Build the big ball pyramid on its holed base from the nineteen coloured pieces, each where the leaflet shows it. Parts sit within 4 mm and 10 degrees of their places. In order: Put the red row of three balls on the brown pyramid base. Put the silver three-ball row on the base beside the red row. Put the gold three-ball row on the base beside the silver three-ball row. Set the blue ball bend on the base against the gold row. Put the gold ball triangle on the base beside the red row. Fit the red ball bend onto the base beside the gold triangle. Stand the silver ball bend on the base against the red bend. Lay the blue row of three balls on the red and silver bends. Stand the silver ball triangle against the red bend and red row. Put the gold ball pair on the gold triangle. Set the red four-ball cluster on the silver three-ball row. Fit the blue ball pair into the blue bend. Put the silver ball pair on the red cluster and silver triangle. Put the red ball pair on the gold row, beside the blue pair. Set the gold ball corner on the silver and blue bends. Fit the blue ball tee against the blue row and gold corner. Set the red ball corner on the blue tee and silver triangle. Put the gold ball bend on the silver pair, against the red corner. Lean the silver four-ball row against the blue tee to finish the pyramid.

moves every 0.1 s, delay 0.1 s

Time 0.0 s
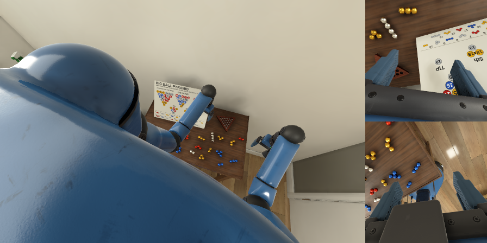C562 R608681297500600500575500434094e567646232 L535692360500600500425500566094e486648298 E541562

hold
E490500
E465500
E433500
E407500
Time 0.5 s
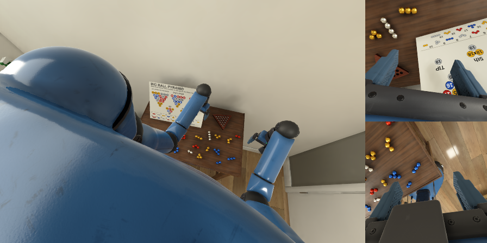C562 R603681305500600500580500441094e567646238 L524692363500600500420500560094e481648297 E536562

E398500
E409500
E439500
hold
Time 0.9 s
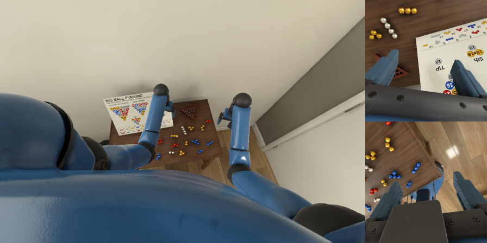C562 R564681340500600500598500478094e558646264 L469692361500600500403500522094e456648283 E513562

hold
hold
hold
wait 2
L498499496501505501460
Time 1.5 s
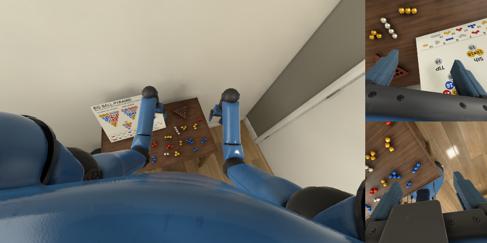C562 R556681344500600500599500485094e556646268 L460692358500600500401500515094e452648280 E509562

L496498491501511503460
L492497483501520506460
R500499499 L488495476502528508500
L486495470502533510500
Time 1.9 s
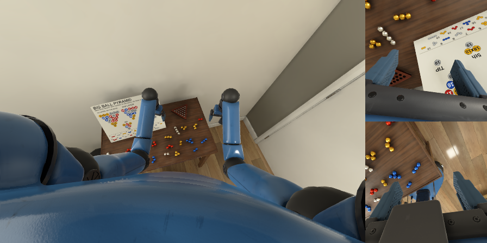C563 R556681344500600500599500485094e556646268 L457691353494600502408493538089e452650271 E509562

L485495468500537511460
L485495467498538512473
L485495467498537513500
L485495467496537514500
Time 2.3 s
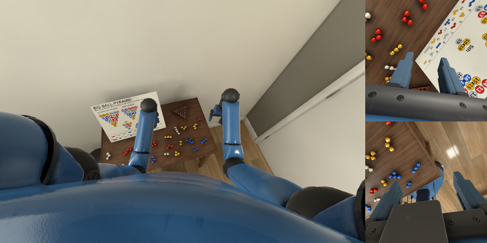C562 R556681344500600500599500485094e556646268 L451689340482598509439482577040e451652259 E509562

L485494467494537515500
L485494467493536516500
L485494466492535516500
L486493467491535516500
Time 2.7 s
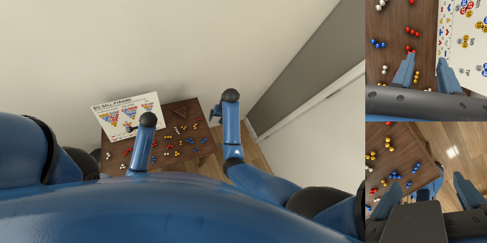C562 R556681344500600500599500485094e556646268 L443686324466592517502483598040e446651236 E509562

L487493469490534517500
L486493469489532517500
L485494470488530517500
L488496475489525515500
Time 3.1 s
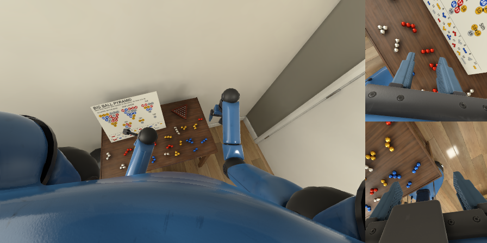C562 R556681344500600500599500485094e556646268 L437683310453585524552505585040e438646219 E509562

L491498481492518511500
L494498487494512508500
L496498492496507505500
L498499497498503502500
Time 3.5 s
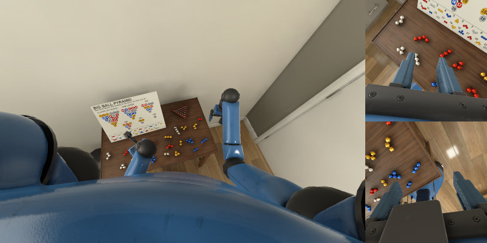C562 R556681344500600500599500485094e556646268 L433682302446580527570524568040e433643213 E509562

hold
hold
hold
B500500503
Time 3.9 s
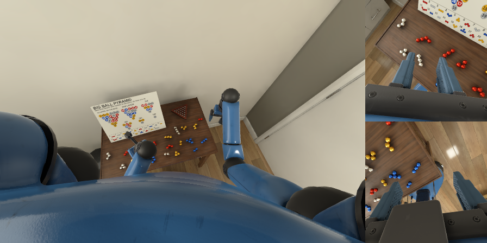C562 R556681344500600500599500485094e556646268 L433682301446580527571525566040e433643213 E509562

B501499511
B502498522
B503497533
B503497543
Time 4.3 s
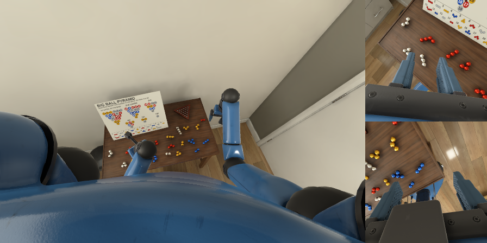C562 R556681344500600500599500485094e556646267 L433682302446580527570525566040e432643214 E509562

B504496552
B505495560
B506495567
B506495572
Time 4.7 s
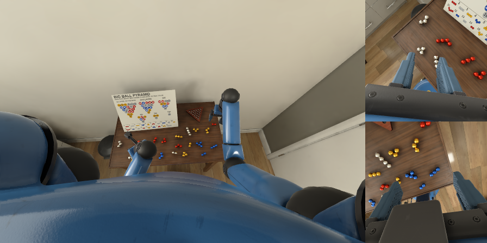C562 R556681344500600500599500485094e557646266 L433682302446580527570525566040e432643215 E509562

B506494575
B506494576
B506494575
B506494572
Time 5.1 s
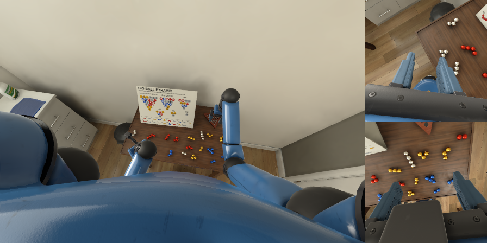C562 R556681344500600500599500485094e557646266 L433682301446580527570525566040e432643214 E509562

B506495568
B505496563
B504496556
B504496546
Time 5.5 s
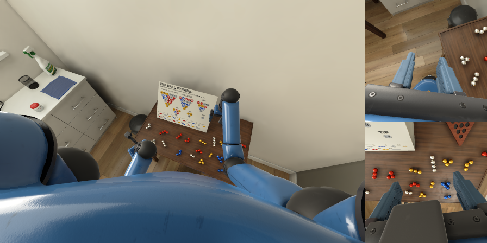C562 R556681344500600500599500485094e557646266 L433682301446580527570525566040e432643214 E509562

B503497536
B502498525
B501499514
hold
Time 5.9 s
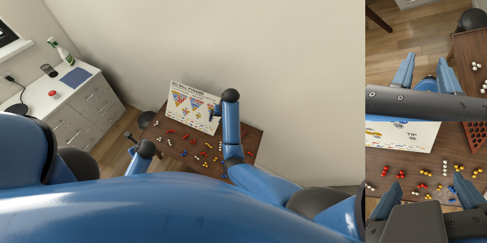C562 R556681344500600500599500485094e556646268 L433682301446580527570525566040e433643213 E509562

hold
hold
R500500500
R500504500e500505500 L500504500e500504500
R500512500e500512500 L500512500e500512500
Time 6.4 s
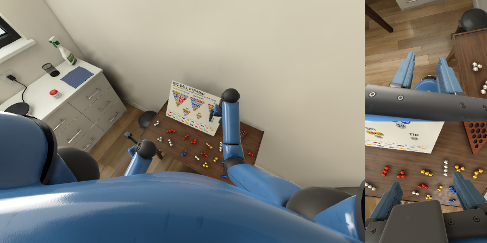C562 R556681344500600500599500485094e556646268 L433682302446580527570525566040e433642213 E509562

R500519500e500519500 L500519500e500518500
R500522500e500521499 L500522500e500520500
R500521500e500520500 L500521500e500520500
R500516500e500519501 L500516500e500520500
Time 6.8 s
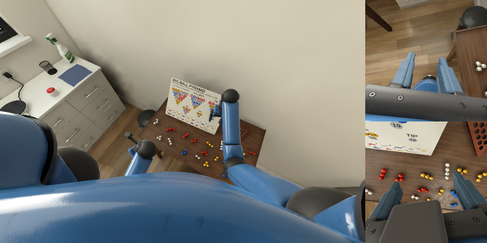C562 R556682344500600500599500485094e556646268 L433683301446580527570525567040e433643213 E509562

R500508500e500512501 L500508500e500512500
hold
R500499500
hold
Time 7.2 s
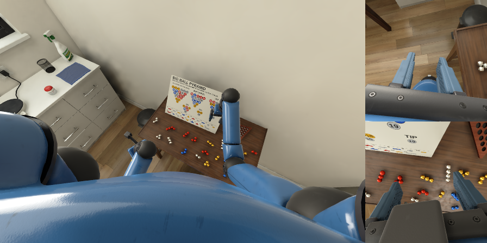C562 R556681344500600500599500485094e556646268 L433681302446580527570525566040e433643213 E509562

hold
R494503499500503500460
R486507499500507500460
R474514497500512500460
R463519496501517501460
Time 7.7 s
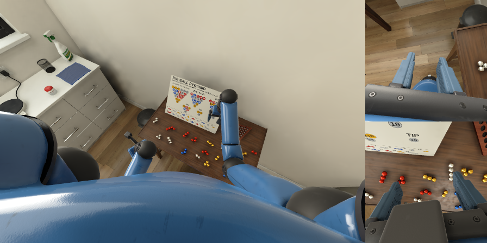C562 R552683344500600500597500477080e554647267 L433682302446580527570525566040e433643213 E509562

R455523496501521501460
R451527497501523501472
R450530498501523501500
R450532498501522502500
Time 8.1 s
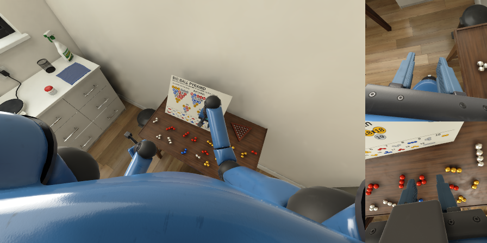C562 R534692342500600501587501451030e550647265 L433682302446580527570525567040e433643213 E509562

R455532498501520502500
R462533497501518502500
R473532498501513501500
R482530500500508501500
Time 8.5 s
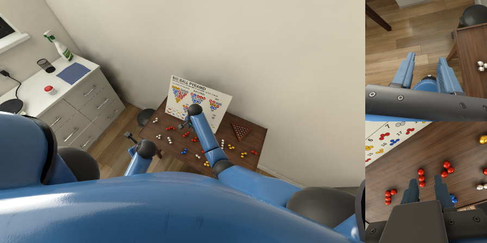C562 R513709341499600502566503425030e543646266 L433682302446580527570525566040e433643213 E509562

R491522501
R497513500
R499506500
hold
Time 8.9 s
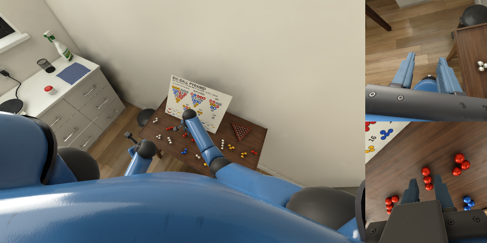C562 R509717341498600502562503422030e542645268 L433682302446580527570525566040e433643213 E509562

hold
hold
hold
R501506500501501500500
R502512500
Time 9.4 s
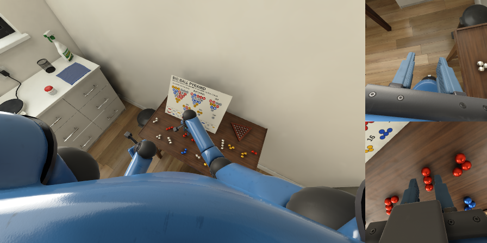C562 R509718341498600502563503422030e542645268 L433682302446580527570525566040e433643213 E509562

R501514500
R500514501
R500511501
R501507501
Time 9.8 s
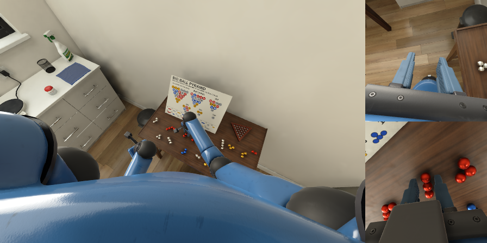C562 R510725341498600503562504422030e541645269 L433682302446580527570525566040e433643213 E509562

hold
hold
R500499500500500500470
R500500499
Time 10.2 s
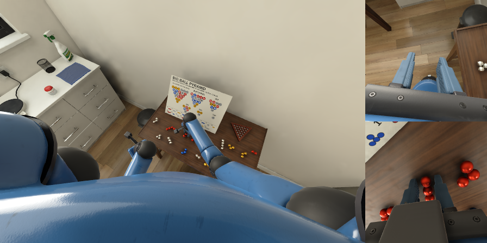C562 R510726342498600503562504422030e541644269 L433682302446580527570525566040e433643213 E509562

hold
hold
hold
hold
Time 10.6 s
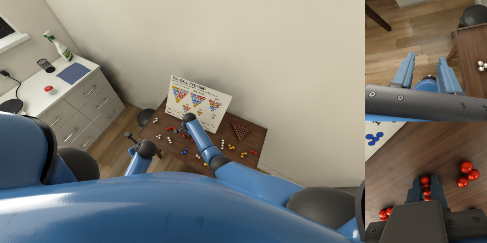C562 R510726341498600503562504422018e541644269 L433682302446580527570525566040e433643213 E509562

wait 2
R500492500
R503484500500501500500
R516477499499502499500
R531472496498502498500
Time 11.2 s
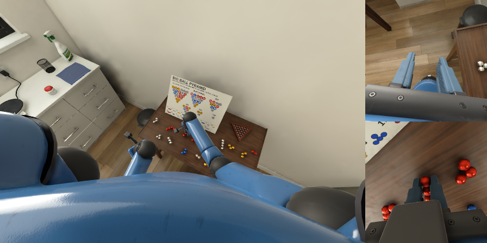C562 R510722342498600503561504421018e542645268 L433682302446580527570525566040e433643213 E509562

R544473495498502498500
R554478494499502498500
R559483496499502499500
R561488499499500499500
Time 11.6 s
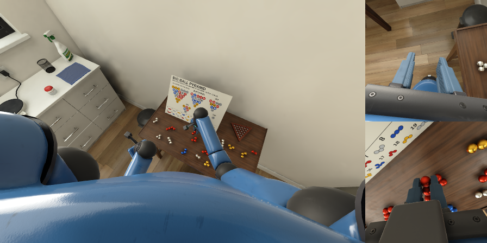C562 R528711340500600502559501419018e549648262 L433682302446580527570525566040e433643213 E509562

R562491500499499499500
R562493499499498499500
R562493500500497499500
R562494502500497499500
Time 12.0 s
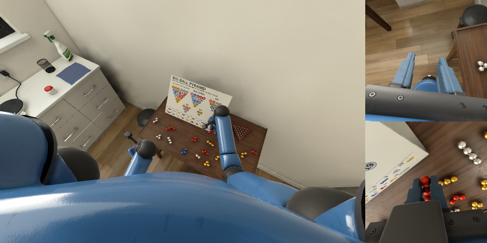C562 R559706339500600500560500420018e557649259 L433682302446580527570525566040e433643213 E509562

R562496502500496499500
R562498502500496499500
R562503504500496499500
R561507507501496500500
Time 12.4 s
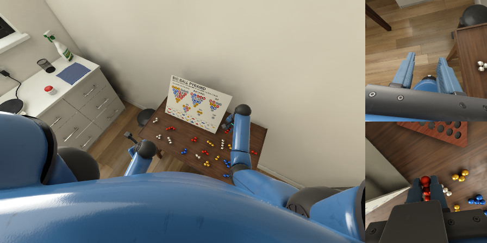C562 R583705340501600500564500423018e563648262 L433682302446580527570525566040e433643213 E509562

R556512510
R549516512500499500500
R539520511
R527520509
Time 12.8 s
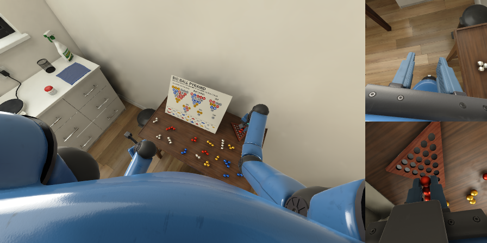C562 R607710344500600501567501426018e573643271 L433682302446580527570525566040e433643213 E509562

R515516505500500500500
R506511502
R502506500
hold
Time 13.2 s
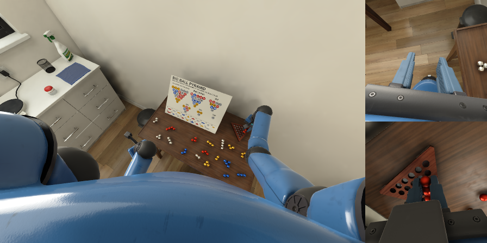C562 R615718346500600500567500426018e579639277 L433682301446580527570525566040e433643213 E509562

hold
hold
hold
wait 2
R499499501
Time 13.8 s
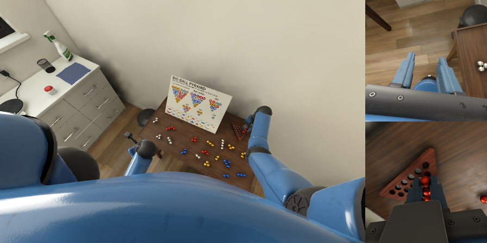C562 R615718346500600500567501426018e579638278 L433682302446580527570525566040e433643213 E509562

hold
hold
hold
R501501497499500500500
R502503496499501500500
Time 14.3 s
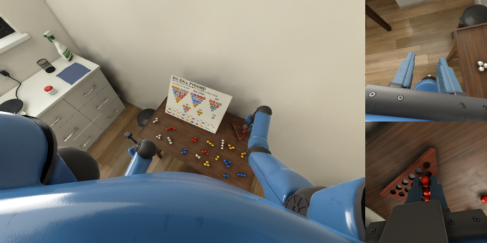C562 R615718346500600500567500426018e579638278 L433682302446580527570525566040e433643213 E509562

R502505497
R501506499
R500506500
R500505501
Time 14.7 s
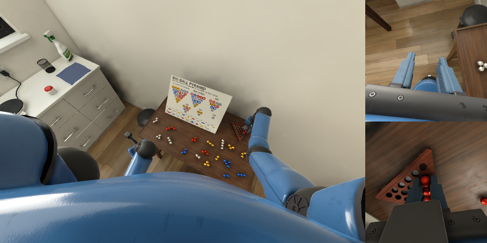C562 R616721345500600499566500425018e579638278 L433682302446580527570525566040e433643213 E509562

R500503500
R500501500500500500515
R500501500500500501506
R500500500
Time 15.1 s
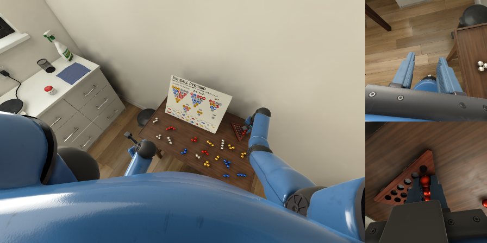C562 R616722345500600499566500425018e580637279 L433682302446580527570525566040e433643213 E509562

hold
hold
hold
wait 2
R500492499
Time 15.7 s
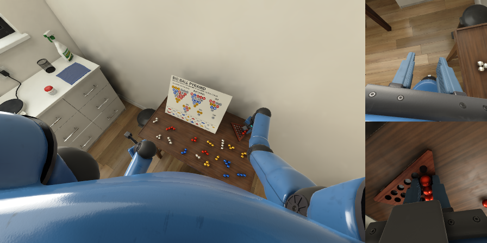C562 R616722345499600500566500425024e580637279 L433682302446580527570525566040e433643213 E509562

R498484498500500500540
R486481493498501501540
R471481486497503504540
R456483482497504506540
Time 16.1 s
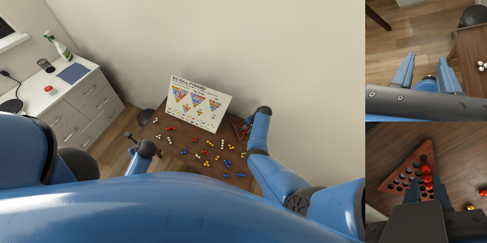C562 R611715343498600498565500424033e578640276 L433682302446580527570525566040e432643213 E509562

R445486480496503507528
R440490481496503508500
R439493484496503509500
R439494487496502509500
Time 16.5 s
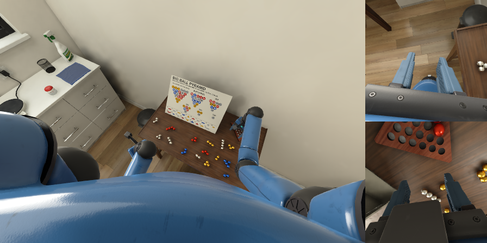C562 R588710335487599494561503421069e568646265 L433682302446580527570525567040e433643213 E509562

R439494488496502508500
R438494489496503508500
R437495490497503508500
R436497491497502507500
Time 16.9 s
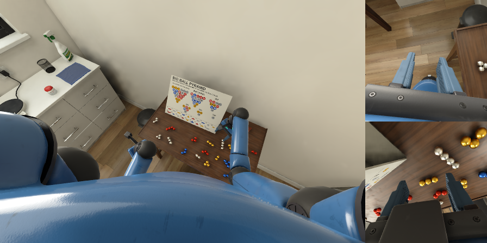C562 R560707330475596489558506419069e561649259 L433682302446580527570525566040e433643213 E509562

R436498493497502506500
R436499495497502505500
R436501495497502505500
R435503497497502505500
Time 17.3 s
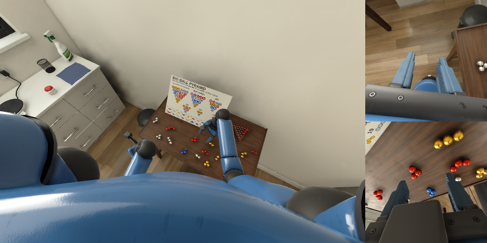C562 R529707327467593485555506417069e554650256 L433682302446580527570525567040e433643213 E509562

R435503499497502504500
R436504500497503503500
R437505500497503503500
R440508502498504502500
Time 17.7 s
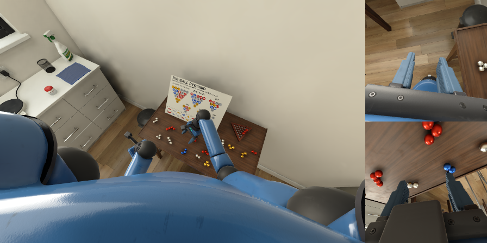C562 R501708327463591482552504414069e547648261 L433682302446580527570525566040e433643213 E509562

R446511504498506500500
R457514505498507499500
R469515506498507499500
R481513503499505500500
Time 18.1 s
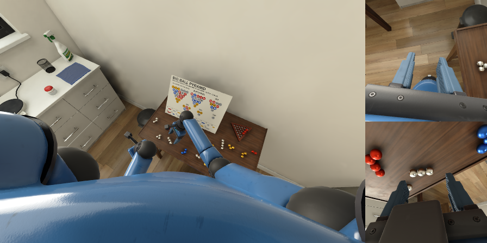C562 R483714328463591482545501411069e541645267 L433682302446580527570525566040e433643213 E509562

R490510500500503500500
hold
R499501500500501500500
hold
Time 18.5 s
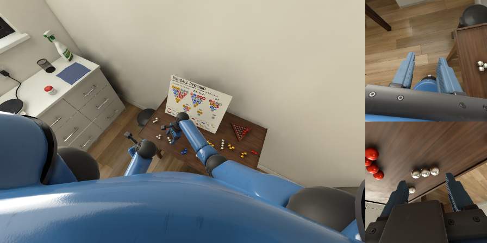C562 R479717329462591483541500409069e537643270 L433682302446580527570525566040e433643213 E509562

hold
R497506499
R495511498
R495512497
